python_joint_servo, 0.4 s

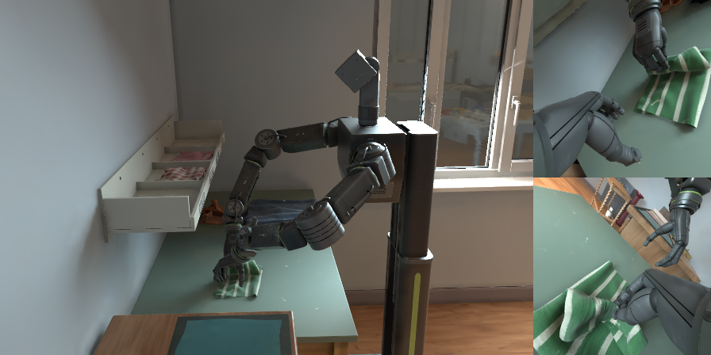R joints 85 12 -133 73 -25 23 100, 494 12 56, 0 0 -100, -4 100 0, 0, tips 10 29 105, 17 41 105, 5 42 107, -11 39 103, -23 40 92. L joints 69 56 -100 105 48 -33 35, 501 183 100, 0 0 -100, -82 57 0, 60, tips 12 -3 104, 18 -75 105, 3 -75 105, -11 -75 102, -23 -77 91. Torso joints 777. Base. Camera 372 1499 867, 1 -95 -31, -100 0 -2
right.servo_j([1.489, 0.209, -2.329, 1.279, -0.445, 0.406, 1.749])
right.gripper.move(0.000)
right.move_thumb(0.010, 0.029, 0.105)
right.move_index(0.017, 0.041, 0.105)
right.move_middle(0.005, 0.042, 0.107)
right.move_ring(-0.011, 0.039, 0.103)
right.move_little(-0.023, 0.040, 0.092)
left.servo_j([1.201, 0.975, -1.754, 1.839, 0.830, -0.581, 0.604])
left.gripper.move(0.060)
left.move_thumb(0.012, -0.003, 0.104)
left.move_index(0.018, -0.075, 0.105)
left.move_middle(0.003, -0.075, 0.105)
left.move_ring(-0.011, -0.075, 0.102)
left.move_little(-0.023, -0.077, 0.091)
torso.move(0.777)
base.move(0.000, 0.000, 0.000)

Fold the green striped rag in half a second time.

right.servo_j([1.479, 0.211, -2.322, 1.275, -0.458, 0.404, 1.751])
right.move_thumb(0.014, 0.052, 0.097)
right.move_index(0.016, 0.029, 0.099)
right.move_middle(0.004, 0.034, 0.102)
right.move_ring(-0.010, 0.038, 0.102)
right.move_little(-0.023, 0.041, 0.092)
left.move_ring(-0.011, -0.076, 0.102)
